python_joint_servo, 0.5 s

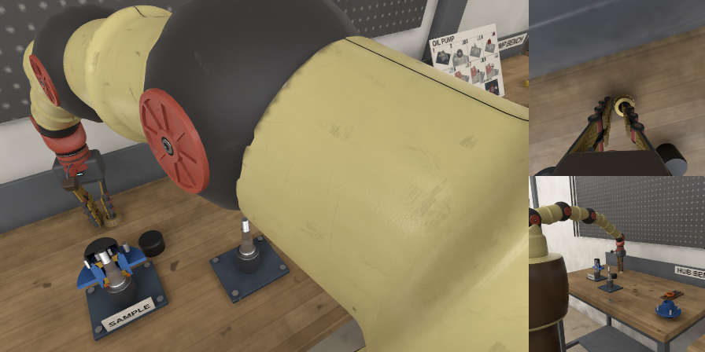R joints -28 78 9 35 0 58 28, 762 381 27, 0 0 -100, 0 -100 0, 21. Torso joints 409. Base. Camera 86 150 595, 75 -23 -62, -31 -95 -2
arm.servo_j([-0.480, 1.369, 0.148, 0.612, -0.003, 1.005, 0.480])
arm.gripper.move(0.021)
torso.move(0.409)
base.move(0.000, 0.000, 0.000)

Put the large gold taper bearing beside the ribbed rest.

arm.servo_j([-0.480, 1.374, 0.145, 0.607, -0.003, 1.010, 0.481])
arm.gripper.move(0.007)
